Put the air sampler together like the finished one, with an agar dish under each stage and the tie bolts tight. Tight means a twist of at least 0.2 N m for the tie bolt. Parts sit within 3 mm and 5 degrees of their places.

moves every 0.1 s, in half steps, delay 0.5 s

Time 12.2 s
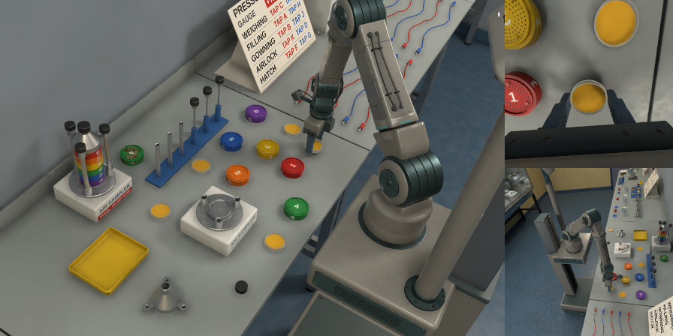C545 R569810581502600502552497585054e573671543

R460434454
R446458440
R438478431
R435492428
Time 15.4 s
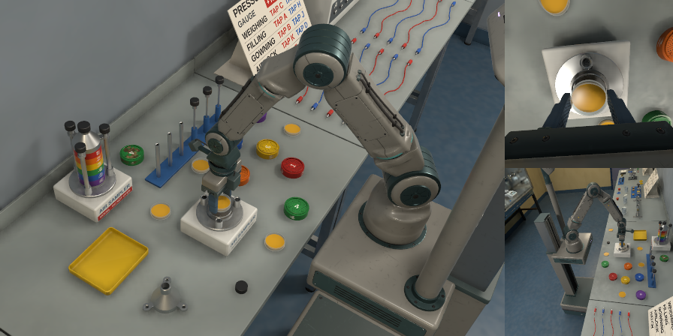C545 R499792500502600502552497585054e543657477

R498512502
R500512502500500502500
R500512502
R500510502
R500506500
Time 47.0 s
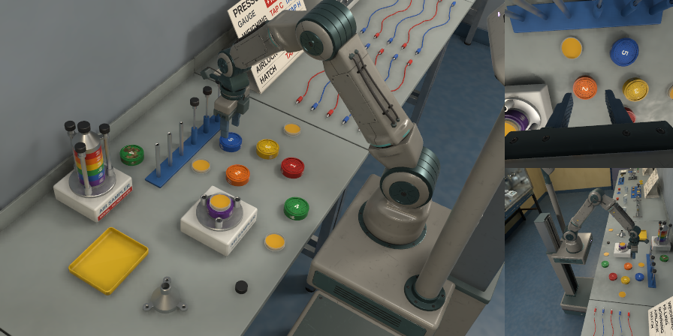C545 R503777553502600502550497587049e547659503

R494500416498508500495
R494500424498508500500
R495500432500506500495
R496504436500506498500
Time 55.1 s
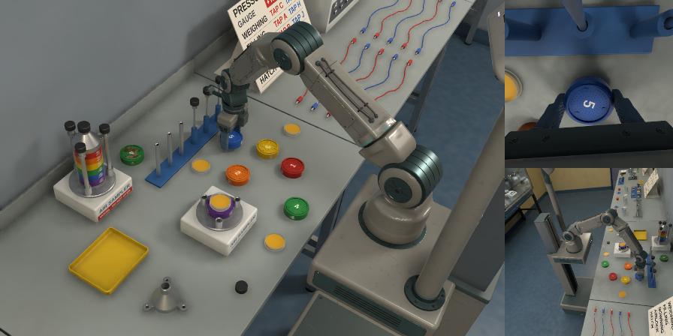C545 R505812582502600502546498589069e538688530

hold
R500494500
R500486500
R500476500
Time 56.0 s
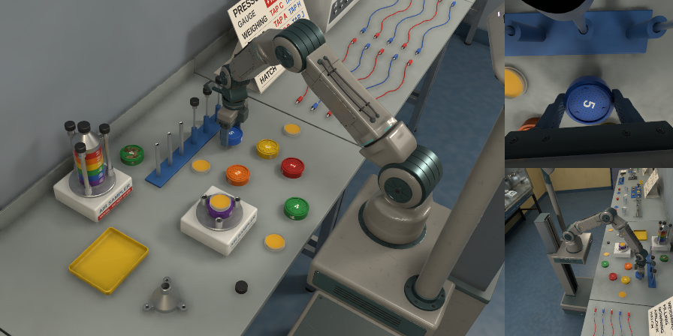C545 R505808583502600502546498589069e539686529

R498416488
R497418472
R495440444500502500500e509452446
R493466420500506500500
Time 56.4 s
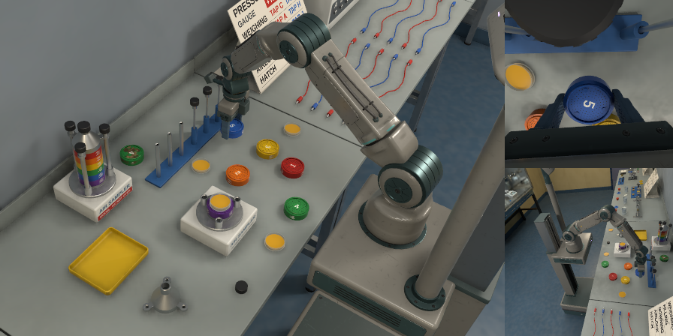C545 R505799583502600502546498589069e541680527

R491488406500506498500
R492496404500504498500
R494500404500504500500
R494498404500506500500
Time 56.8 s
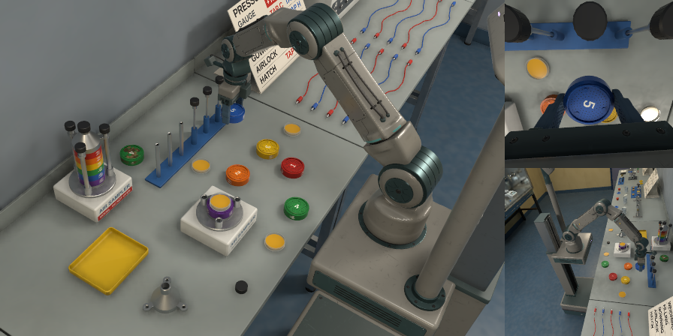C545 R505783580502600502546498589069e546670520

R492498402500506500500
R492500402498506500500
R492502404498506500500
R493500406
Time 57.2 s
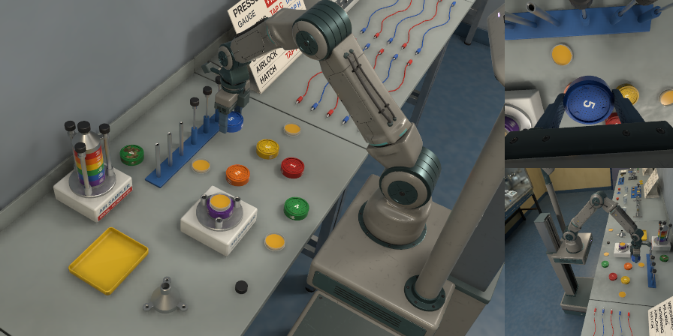C545 R503778561502600502549497587069e546662507

R493500408500504500500
R495500410500506500500
R495500418
R494498426500504498500
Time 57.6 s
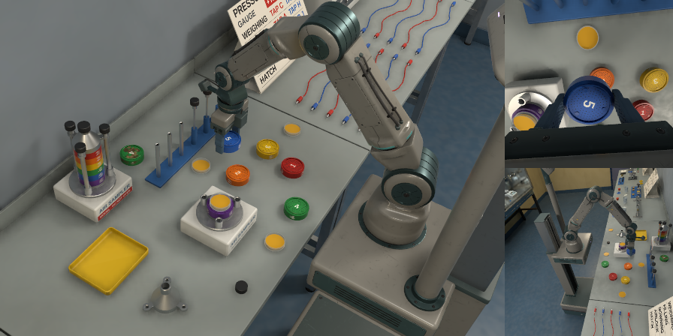C545 R502778541502600502553497585069e548656496

R493502434500504498500
R494508440498504500500
R496516452
R498524466
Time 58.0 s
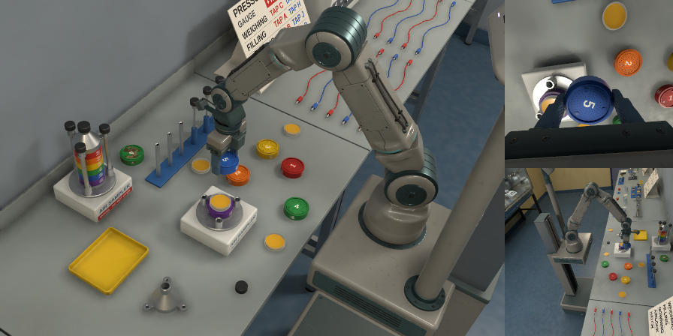C545 R500779521502600502556497583069e549653486

R498530478500500500500
R498530490
R499522496
R500516500
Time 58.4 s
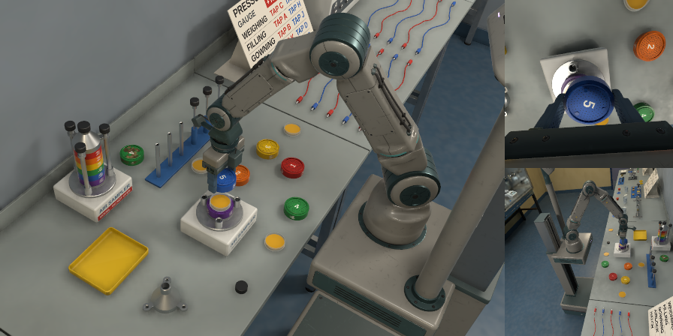C545 R499779506502600502558497581069e550652478

R500508500
hold
hold
R500504500
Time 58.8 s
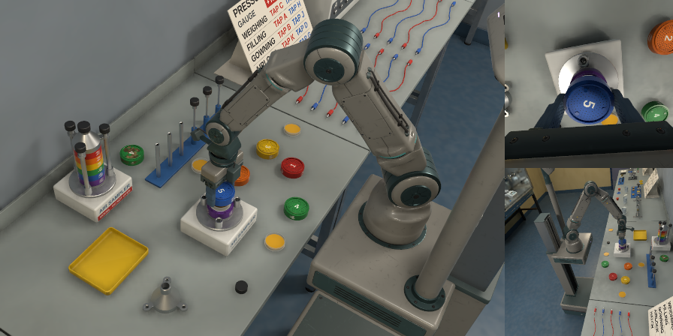C545 R499785501502600502559497581069e547654477

R500508500
R500512500
R502512500
R502512500
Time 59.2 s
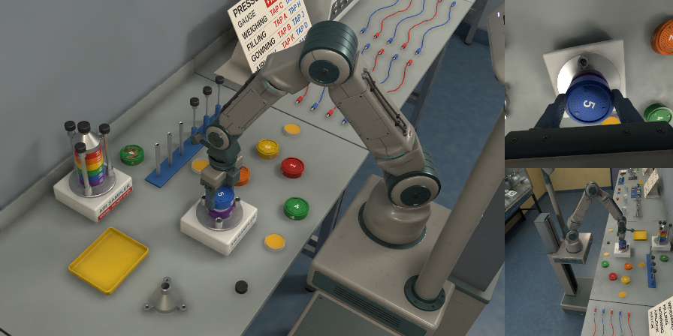C545 R499787501502600501559498581069e545655477

R500512500
R500510500
R500508500
hold
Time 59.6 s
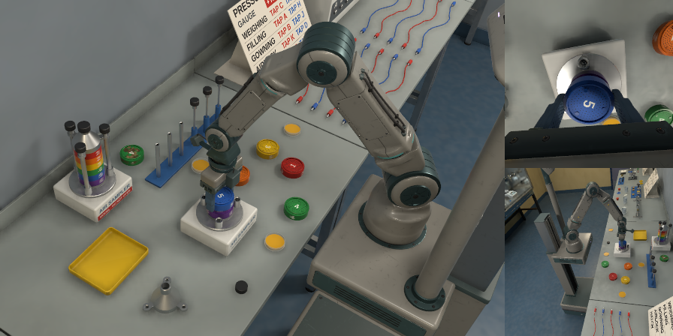C545 R499789501502600502559497581069e544656477

hold
R500500500500502500514
R500500500500502500510
hold
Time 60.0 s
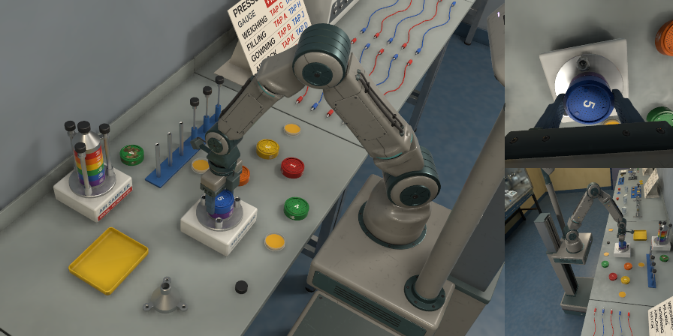C545 R499792501502600502559497581069e542658478

hold
hold
hold
R500490502
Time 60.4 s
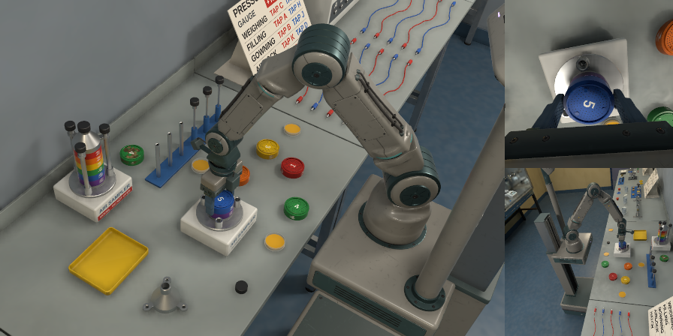C545 R499792501502600501560498580083e542658478

R502480502e512490488
R500466502
R499458504
R497452519502498500500
R493450534500498500503
R485466555500498500500
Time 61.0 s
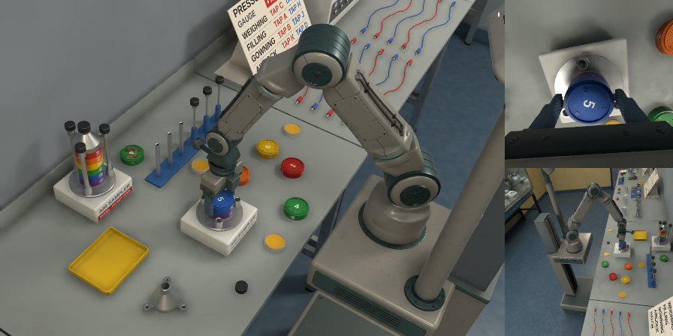C545 R499791501502600501560498580079e543658478

R478486579500496500494
R474502591
R475508593500496500500
R477510593500496500500
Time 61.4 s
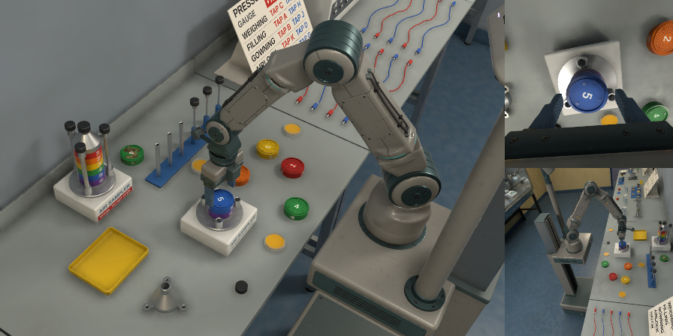C545 R499783503502600502559497581079e548654476

R475510593500496500500
R475512593500496500500
R474514591500496500497
R476518587502496502507
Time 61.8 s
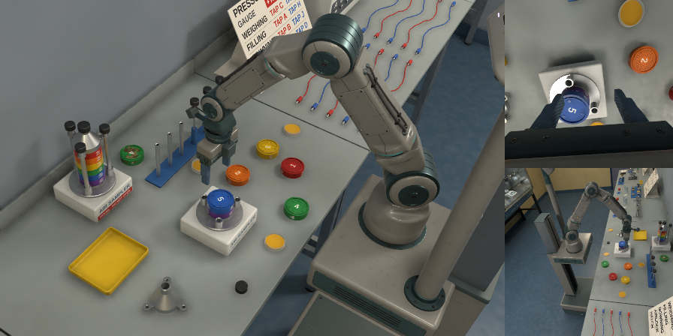C545 R494779517502600502557497582076e546655483

R479526581502496502500
R486542561
R491558542500498500500
R493564519
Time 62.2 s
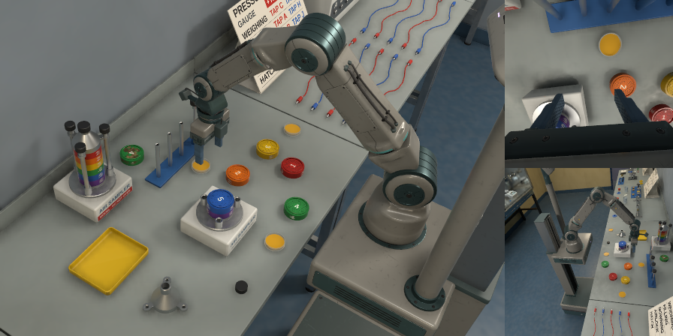C545 R489781537502600501555498584076e540662495

R497562507
R500556500
R502550500
R500542500
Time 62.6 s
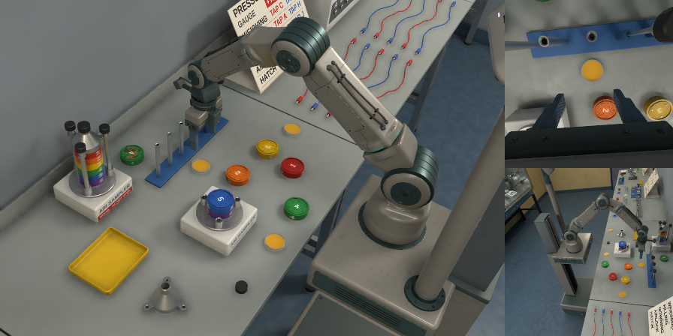C545 R485787554502600502553497585073e535672505

R500534500
R500524502
R502518502
R500508500
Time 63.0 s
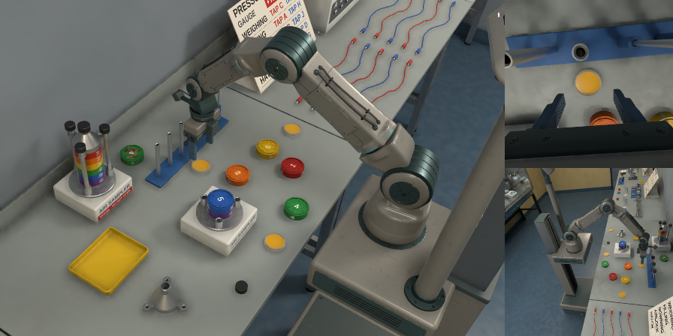C545 R484800556502600502552497585073e531680510

hold
hold
R500500500
R500502500500500500497
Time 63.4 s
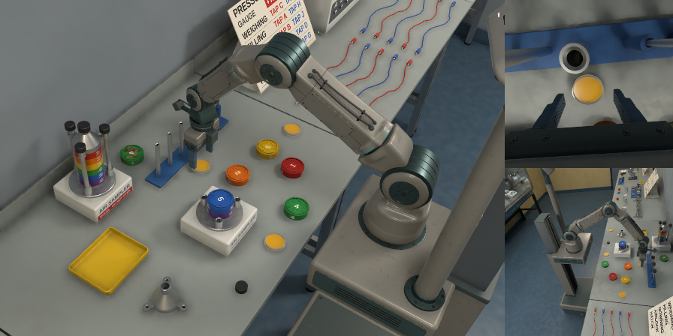C545 R484808557502600502552497585073e529685512

R500510500
R502516498500500500496
R502522498
R500522498e489516498
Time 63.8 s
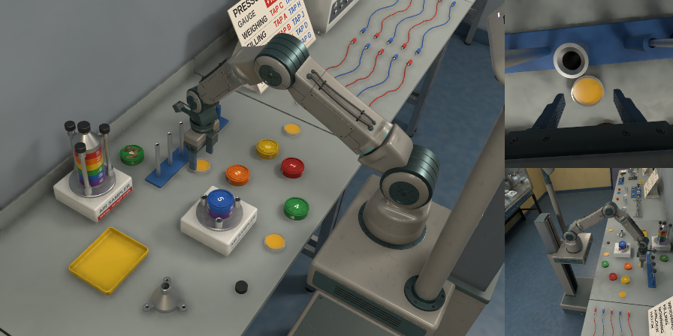C545 R484809557502600502552497585073e528686512

R498520498
R497516496
hold
R502502500500500502503
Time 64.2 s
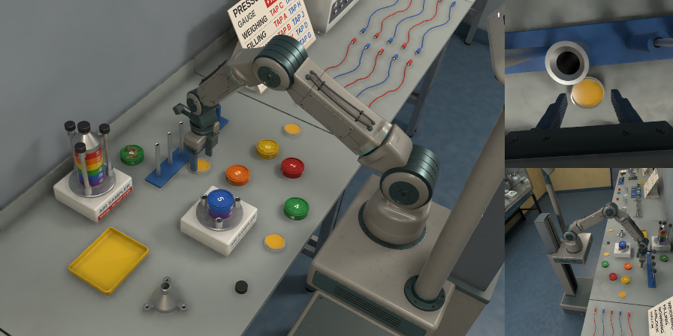C545 R484811556502600502552497585066e528687513

R502500502500500500494
R500500502500500500494
R498500500500500500494
hold
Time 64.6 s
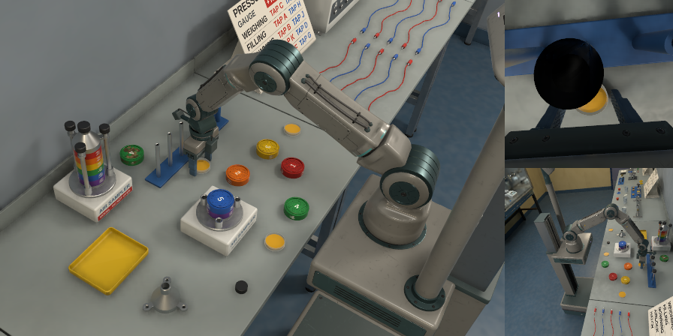C545 R484815556502600502552497585066e526690512

R500498500500500500494
hold
hold
hold
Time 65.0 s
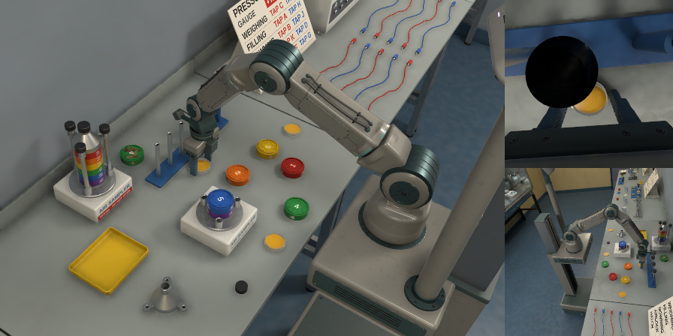C545 R484815556502600502552497585063e526690513

R502500500500500500494
hold
R500500500
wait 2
R500494500
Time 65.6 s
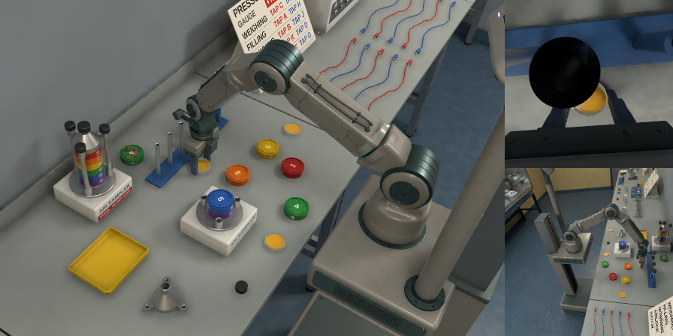C545 R484815556502600502552497585054e526690513

R500486500
R500478500
R502470500
R502458502
R500446502
R500434500
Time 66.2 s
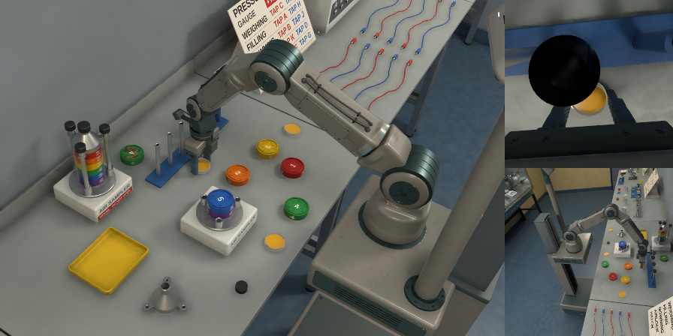C545 R484815556502600502552497585054e526690513

R500424500
R500414500
R501408496
R506412477
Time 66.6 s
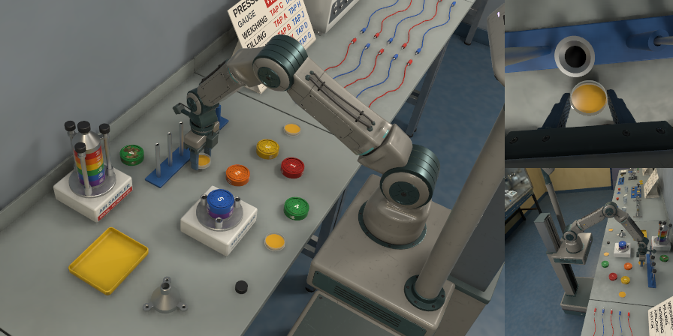C545 R484808556502600502552497585054e528685511

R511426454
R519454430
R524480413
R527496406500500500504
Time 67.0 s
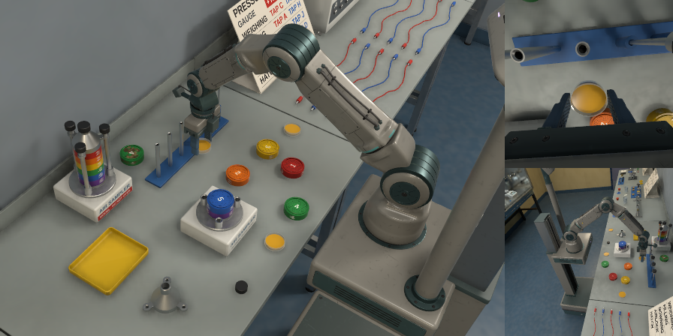C545 R484793556502600502552497585054e533676508

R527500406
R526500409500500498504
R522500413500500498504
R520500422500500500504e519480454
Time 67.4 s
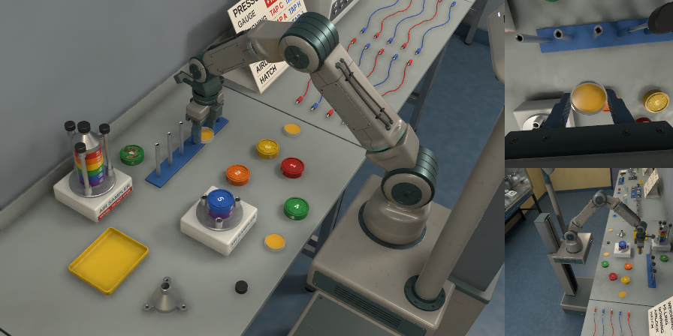C545 R486777547502600502552497585054e540664500

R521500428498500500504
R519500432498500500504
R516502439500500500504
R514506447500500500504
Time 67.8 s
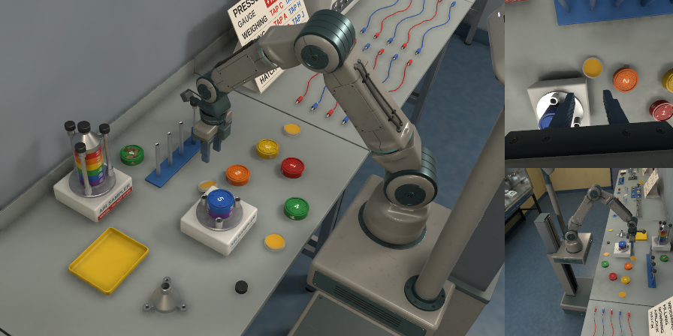C545 R492777527502600502552497585043e545657489

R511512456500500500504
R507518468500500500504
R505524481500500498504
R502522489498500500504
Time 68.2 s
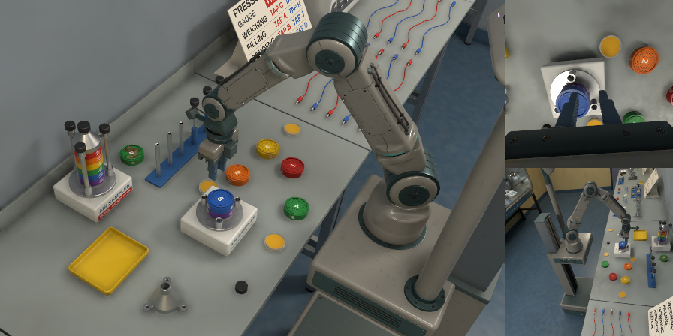C545 R496777511502600502552497585031e549652480

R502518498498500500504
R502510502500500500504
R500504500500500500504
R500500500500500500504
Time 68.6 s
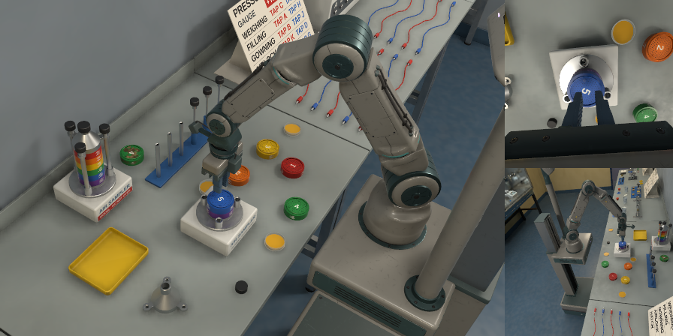C545 R499779502502600503552497585019e550652476

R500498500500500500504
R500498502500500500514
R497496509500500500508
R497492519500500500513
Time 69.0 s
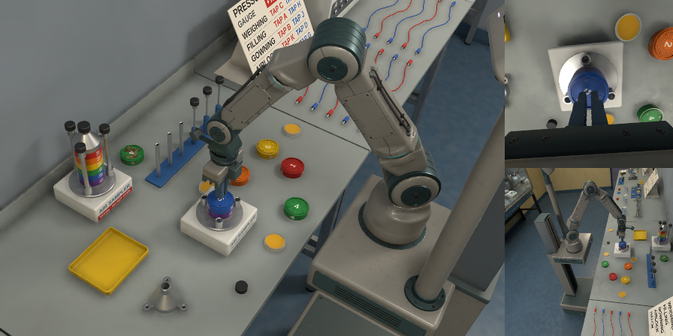C545 R499783501502600502552497585007e548653477

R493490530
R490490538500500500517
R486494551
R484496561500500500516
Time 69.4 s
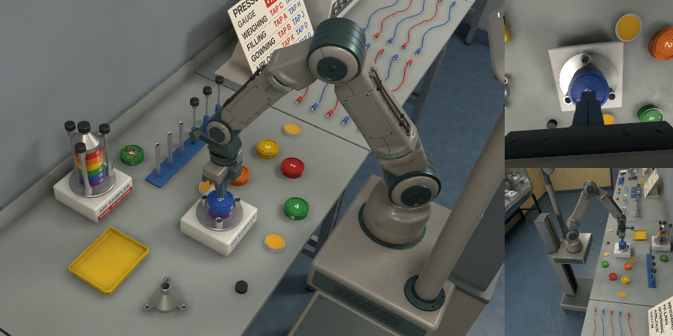C545 R499783501502600502552497585004e548653477

R483500570
R482504574500500500515
R480508578
R482514576500500500508
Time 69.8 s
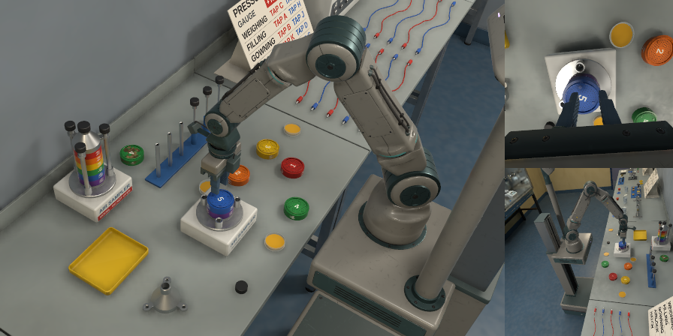C545 R497781506502600502552497585031e548653479

R486532561
R489550544
R494560525
R497560509
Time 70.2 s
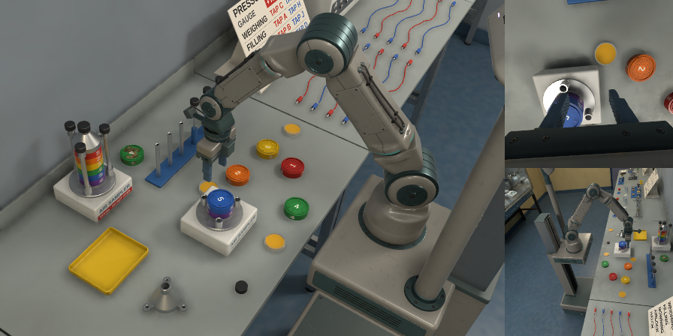C545 R494781521502600502552498585062e545657486

R500556500
R500550498
R500544500
R500536500
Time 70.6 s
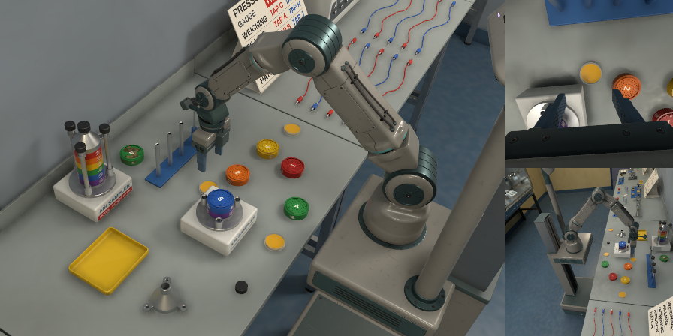C545 R491788534502600501552498585070e539664495

R500528500
R500522500
R500518500
R502514500
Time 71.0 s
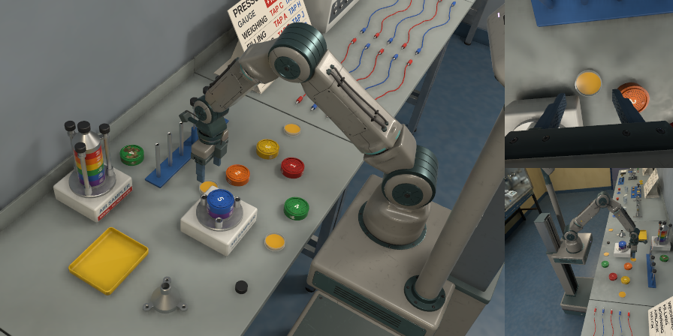C545 R490800535502600502552497585070e533671499

R502510500
hold
hold
hold
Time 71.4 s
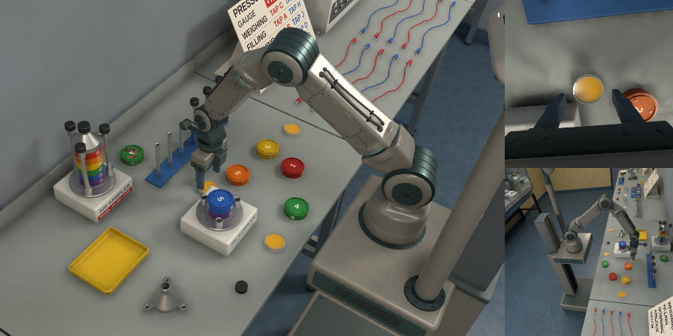C545 R490807535502600502552497585070e531675501

R500508500500500500503
R502516500500500500496
R500522500
R500522498
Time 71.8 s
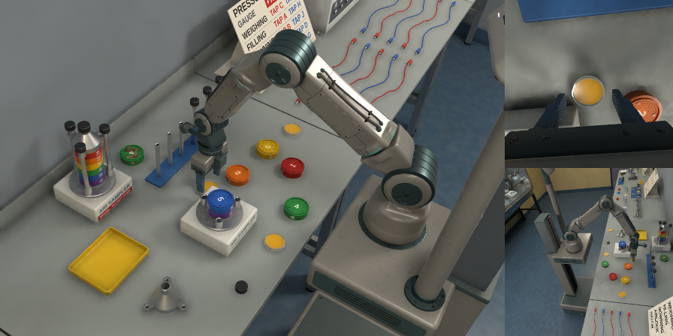C545 R490809535502600502552497585070e530677502

R500520498e489514496
R500516500
R500508500
R500502500502500502503
R500500500
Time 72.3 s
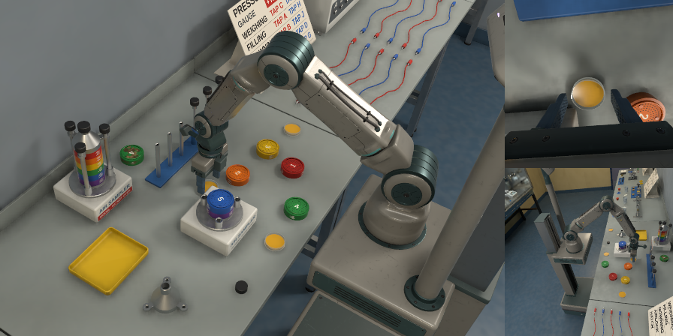C545 R490812535502600502552497585066e529678502

R500500500500500500479
hold
hold
hold
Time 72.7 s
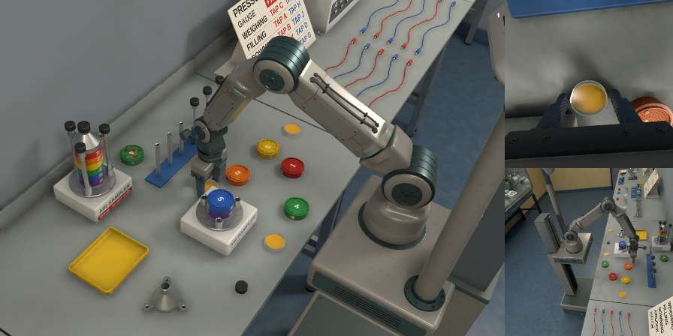C545 R490815535502600502552498585066e527681502

hold
R502500500500500500493
R502500500500500500504
hold
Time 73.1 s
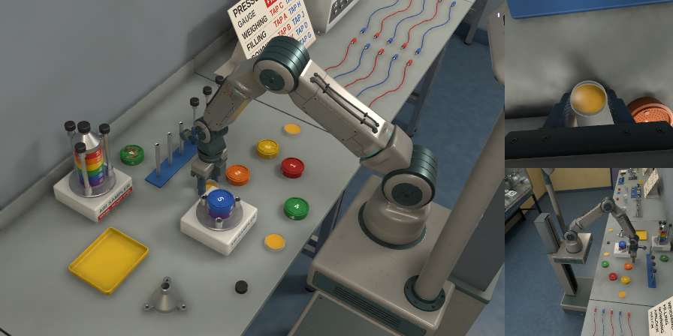C545 R490815535502600502552497585054e527681502

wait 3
R500494500
R500488500
R500478500
R500468500
R500456500
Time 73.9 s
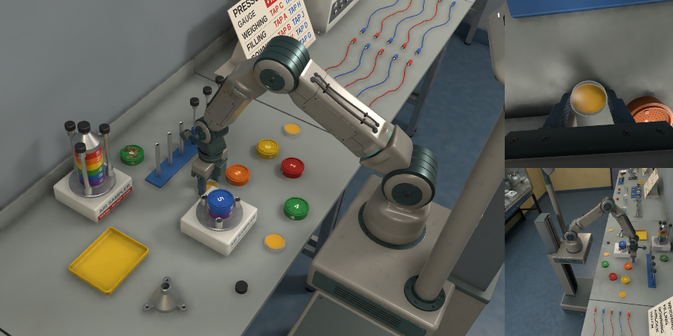C545 R490815535502600502552497585054e527681502

R500448500
R500436500
R500426500
R500420500
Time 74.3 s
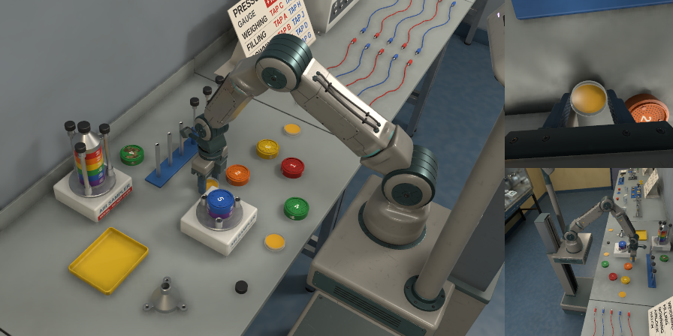C545 R490812535502600502552497585054e528679501

R502422498
R504426487
R508434472
R512456449
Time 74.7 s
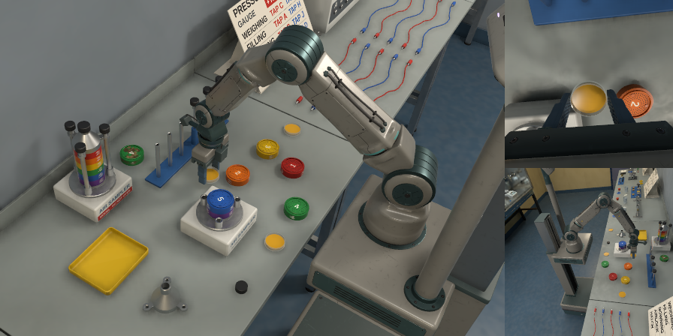C545 R490800535501600502552497585054e533672498

R517480432
R518492426
R518496426
R517500432
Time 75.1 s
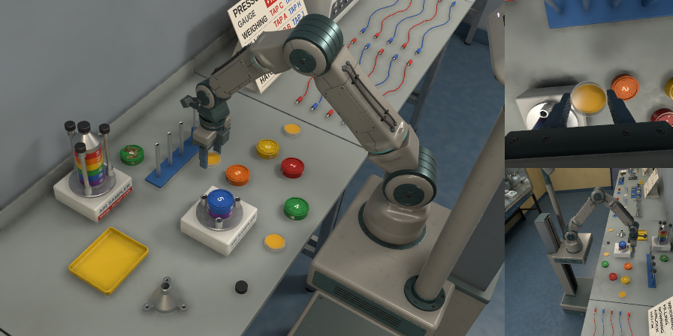C545 R491783533501600502552497585054e540662494

R514502439
R512502447
R511504454
R510508462
